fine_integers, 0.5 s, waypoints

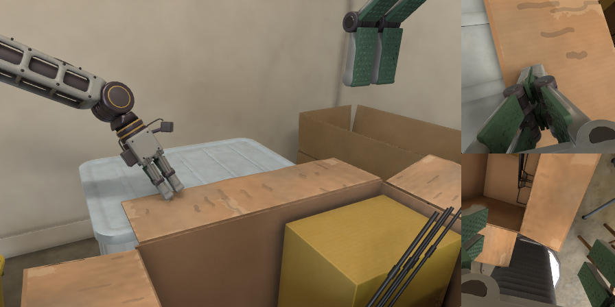R 573 41 833, 0 0 -100, 0 -100 0, 112. L 537 575 516, 42 -34 -84, 0 -93 37, 0. Camera 332 -100 881, 44 82 -37, 89 -46 2
57319,4140,83253,31396,-15,-25,11190,53746,57511,51573,26996,1113,6001,0

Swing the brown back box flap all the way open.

57396,4185,83221,31403,-10,-9,11194,53872,57466,53263,27301,1062,5824,0
